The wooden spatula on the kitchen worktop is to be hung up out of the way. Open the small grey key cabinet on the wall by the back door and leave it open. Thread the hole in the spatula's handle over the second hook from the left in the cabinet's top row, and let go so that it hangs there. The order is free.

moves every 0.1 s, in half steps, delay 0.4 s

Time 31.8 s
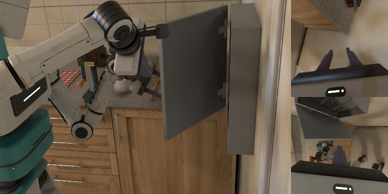C524 R494580462520568571484574434000e415560386 L517643564581557512551420531057e424668554

R533516526511502497500 L455522569507484527500e537480410
R533516538511502497500 L448524565506484529500e541470399
R534518545511500497500 L442524563505482531500e536466431
R531518546511500497500 L444522560506484529500e528472463
R529514542508502498500 L450516554506486525500e522480483
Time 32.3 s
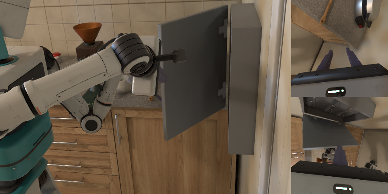C524 R504585463523555581486584447000e419569384 L507651583559576527566435537057e432663557

R520510533506502497500 L461512542505488519500e516484489
R514506524 L473508530504490514500e513486487
R507504511503500499500 L486504515e508492491
L495500504502498504500e502498497
R500500500
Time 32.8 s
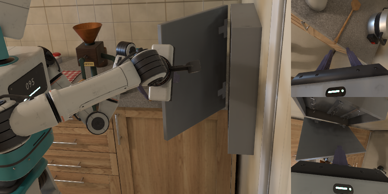C524 R513590475524546585488589456000e428575391 L492657600531587537576453545057e441655541

hold
R499500502
R493500508500502500500 L501502505499504502500e504496498
R485500514 L502502508500508504500e508492498
R480500518500502500500 L502502513500512507500e514486496
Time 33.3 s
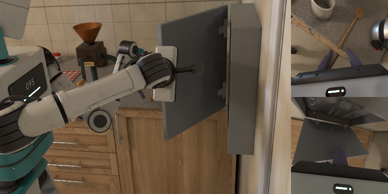C524 R515590478525544586489590458000e429575392 L489658603526588540577456547057e442654539

R480502518500504500500 L503502518499516509500e520482498
R477500524500504500500 L504502521500520512500e524478503
R472498528500504500500 L504502525501522514500e525476508
R469500533500506500500 L504502528501522514500e526474511
R466500538500506500500 L504502528499522513500e525474512
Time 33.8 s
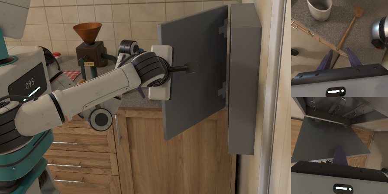C524 R512590480526544586488590458000e427574390 L489658605525589538580459543057e444652539

R466500543500506500500 L505502526499524513500e523474511
R468498546500506500500 L504502525501524514500e523474511
R469498549499506502500 L503502527501522514500e522474510
R471500550499508502500 L504502528499522513500e522472513
R471500553500508500500 L505502526499524513500e520472514
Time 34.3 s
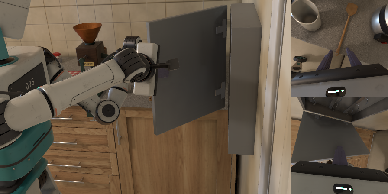C524 R504590489531544584486590458000e423570387 L490659612521592533592470525057e451646541

R473500554500506500500 L504502525501524514500e520472514
R478500554500506500500 L504502525501522514500e519472516
R482502554500508500500 L504502528501522514500e519470516
R484500555500508500500 L504500525500520512500e518468513
R485500556500508500500 L504500521500518512500e515472506
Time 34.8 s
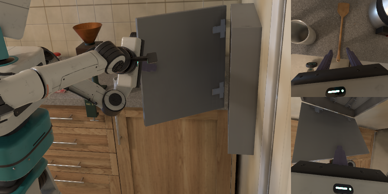C524 R496590502537544582483590459000e420560391 L491659620515595528599483504057e457638545

R490500557500506500500 L503500515499514509500e511478504
R494500554500506500500 L502500513501510505500e508484502
R497498549500508500500
R496498546500508500500 L502500501500502500500
R497500545 L500500500
